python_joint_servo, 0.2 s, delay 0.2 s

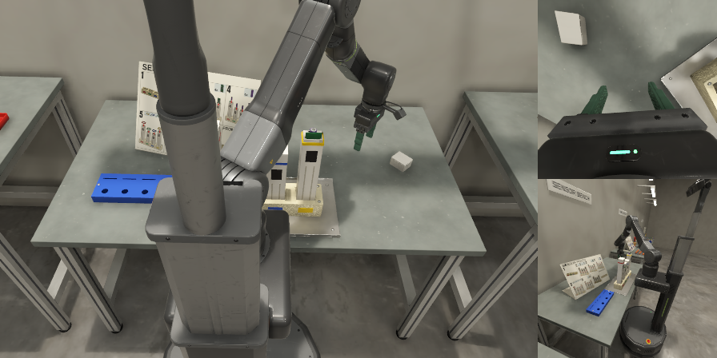R joints 34 58 73 0 49 -88, 498 -377 131, -1 1 -100, -81 59 1, 73. Torso joints 499. Base. Camera -457 -77 926, 70 0 -72, 2 -100 2
arm.servo_j([0.598, 1.010, 1.282, 0.003, 0.860, -1.539])
arm.gripper.move(0.073)
torso.move(0.499)
base.move(0.000, 0.000, 0.000)

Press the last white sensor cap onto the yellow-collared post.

arm.servo_j([0.715, 1.238, 0.922, 0.003, 0.983, -1.517])
